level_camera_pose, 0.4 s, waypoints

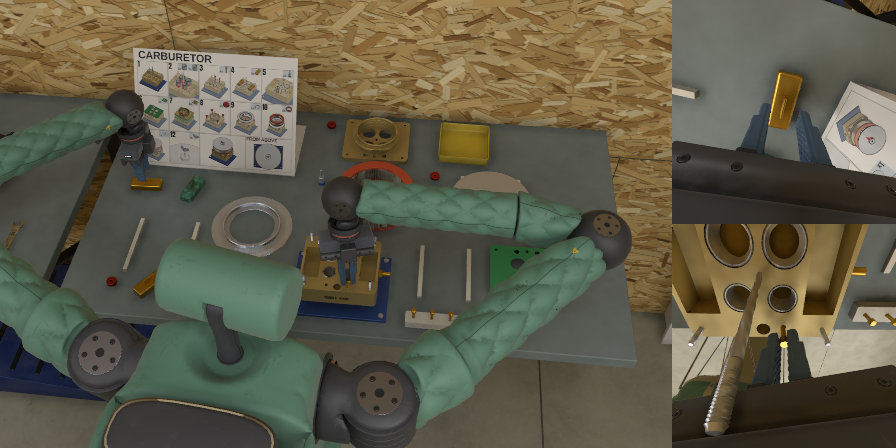R -8 1397 1044, 3 97 -22, 99 1 15, 9. L -521 1454 1432, 0 100 0, 8 0 100, 30. Base. Camera 1512, -2 76 65, 100 2 0
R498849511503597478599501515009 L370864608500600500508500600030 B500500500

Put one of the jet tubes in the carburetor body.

R498851511503598478599500515000
